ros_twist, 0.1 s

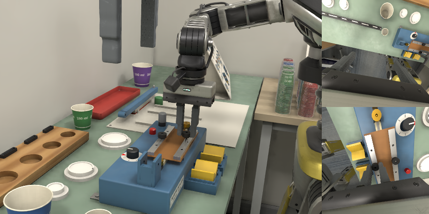R 305 35 927, 0 0 -100, 100 0 0, 20. L 302 393 1182, 0 0 -100, 0 -100 0, 110. Base. Camera 122 837 1261, 28 -90 -32, -95 -31 4

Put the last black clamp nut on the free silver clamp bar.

right_twist: {linear: {x: -0.009, y: 0.002, z: -0.018}, angular: {x: 0.00, y: 0.00, z: 0.00}}
right_gripper: {position: 0.000}
left_twist: {linear: {x: 0.000, y: 0.000, z: 0.000}, angular: {x: 0.00, y: 0.00, z: 0.00}}
left_gripper: {position: 0.110}
cmd_vel: {linear: {x: 0.000, y: 0.000}, angular: {z: 0.00}}
